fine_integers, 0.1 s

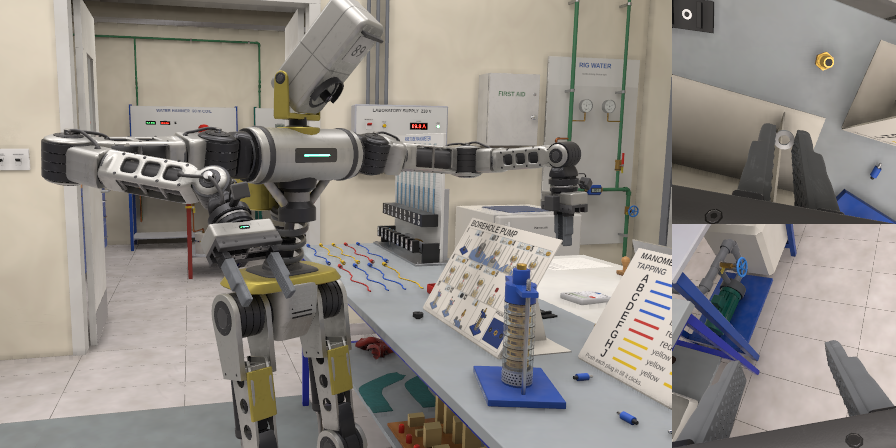R 454 -360 257, 72 1 -69, 1 -100 0, 65. L 430 517 245, 3 6 -100, 93 -36 0, 15. Base. Camera 1182 -833 476, -76 63 -13, 64 77 1
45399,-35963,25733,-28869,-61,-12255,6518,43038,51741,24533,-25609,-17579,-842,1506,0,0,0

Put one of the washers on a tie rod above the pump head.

45390,-35973,25724,-28865,-63,-12255,6518,44888,47923,27684,-26551,-16314,-708,1014,-2,-3,-3
